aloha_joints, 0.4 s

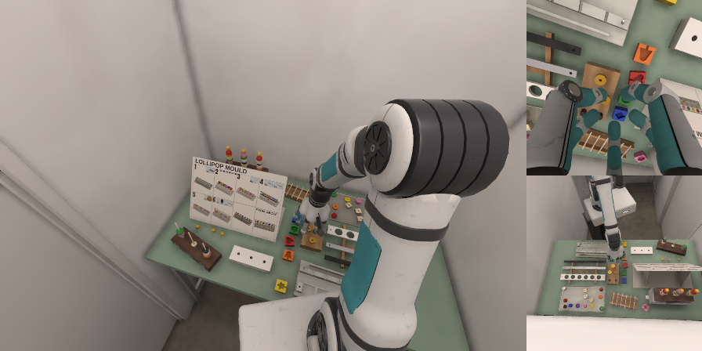R joints 10 13 134 2 33 -39, 426 -60 162, 0 1 -100, 89 46 1, 41, tips 0 -28 146, 27 -9 147, 17 23 146, -17 23 147, -27 -9 147. Torso joints 780. Base. Camera 21 176 878, 69 -10 -72, -14 -99 0
[0.173, 0.229, 2.338, 0.026, 0.575, -0.673, 0.26, 0.000, -0.028, 0.146, 0.027, -0.009, 0.147, 0.017, 0.023, 0.146, -0.017, 0.023, 0.147, -0.027, -0.009, 0.147, 0.780, 0.000, 0.000, 0.000]

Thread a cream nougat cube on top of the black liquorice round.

[0.374, 0.377, 2.169, 0.012, 0.588, -0.852, 0.26, 0.000, -0.028, 0.146, 0.027, -0.009, 0.147, 0.017, 0.023, 0.146, -0.016, 0.023, 0.147, -0.027, -0.009, 0.147, 0.780, 0.000, 0.000, 0.000]
